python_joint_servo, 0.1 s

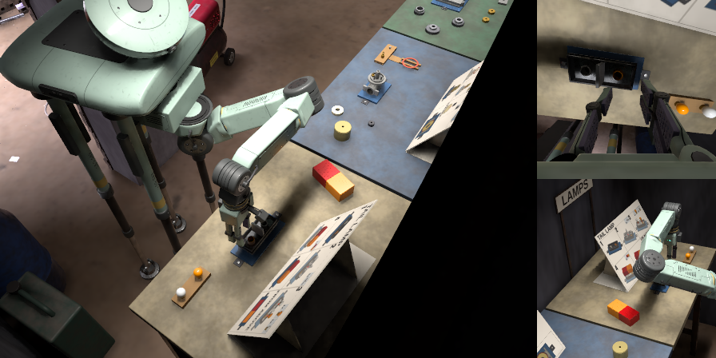R joints -24 113 68 122 59 95 -98, 485 -250 104, 0 0 -100, -10 -100 0, 45. Torso joints 570. Base. Camera 827 -793 1180, -25 55 -80, 93 37 -4
arm.servo_j([-0.422, 1.967, 1.189, 2.124, 1.033, 1.663, -1.708])
arm.gripper.move(0.045)
torso.move(0.570)
base.move(0.000, 0.000, 0.000)

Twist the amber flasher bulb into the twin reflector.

arm.servo_j([-0.293, 1.959, 1.203, 2.089, 1.051, 1.674, -1.905])
